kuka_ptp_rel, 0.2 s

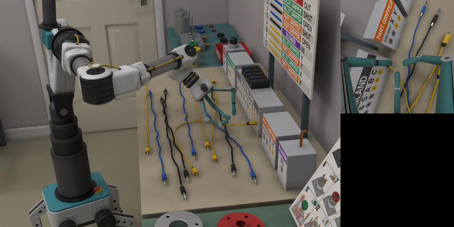R joints 86 97 -79 119 -134 73 65, 516 -602 75, 51 -53 -68, -58 37 -72, 30, tips 0 -21 167, 18 11 168, -18 11 168. Torso joints 251. Base. Camera -250 -1905 877, 33 83 -45, 91 -40 -6

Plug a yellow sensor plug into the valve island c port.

PTP_REL {A1 -0.05, A2 -2.38, A3 0.69, A4 -1.91, A5 0.84, A6 6.12, A7 4.94}
GRIP(29.8)
